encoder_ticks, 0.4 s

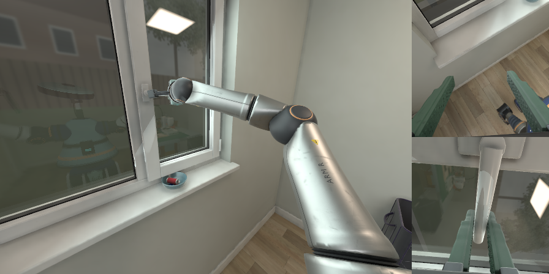R joints -40 144 58 71 -128 46 -20, 690 -339 434, 96 -27 -3, 2 -2 100, 17. L joints 138 56 -73 94 -63 107 25, 368 242 358, 49 -32 -81, -49 -87 5, 80. Torso joints 334. Camera 114 -60 421, 74 -62 -28, -64 -77 0
1593,3688,2703,2857,591,2571,1825,17,3622,2690,1217,3117,1335,3261,2333,80,334

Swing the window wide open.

1706,3503,2684,3070,605,2518,1761,0,3621,2691,1217,3119,1335,3260,2333,80,334
